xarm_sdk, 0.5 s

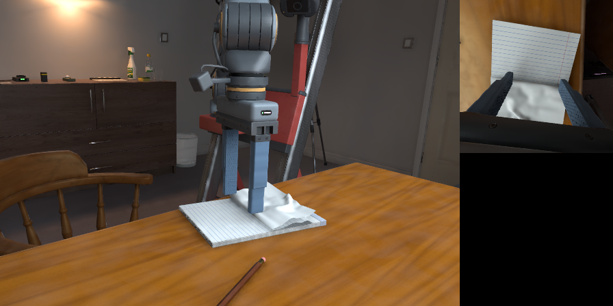R 536 554 36, 0 1 -100, -24 -97 -1, 84. Camera 950 1007 264, -63 -74 -24, -77 64 3
arm.set_servo_cartesian([535.9, 553.7, 36.4, -179.7, 0.1, -13.9])
arm.set_gripper_position(558)

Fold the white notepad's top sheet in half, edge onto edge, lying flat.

arm.set_servo_cartesian([524.0, 556.1, 25.7, -179.6, 0.1, -13.8])
